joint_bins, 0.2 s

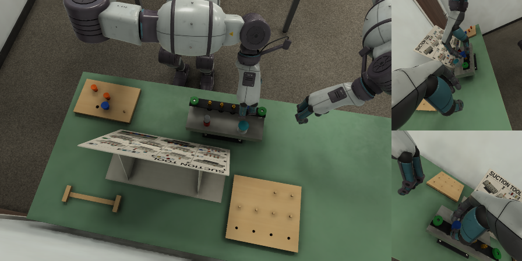R joints 139 -5 -92 95 69 -90 101, 627 337 945, -5 4 -100, 100 0 -5, 17, tips 21 37 153, 34 74 154, 8 75 154. L joints -21 94 65 95 124 -77 -58, 631 542 956, 0 0 -100, -42 91 0, 29, tips 21 -33 153, 33 -82 155, 9 -83 154. Torso joints 283. Base. Camera 1054 271 1772, -35 -10 -93, -19 98 -3

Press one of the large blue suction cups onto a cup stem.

128 128 128 128 128 128 128 4 128 128 128 128 128 128 128 128 128 128 128 128 128 128 128 128 62 128 128 128 128 128 128 128 128 128 128 128 128 128
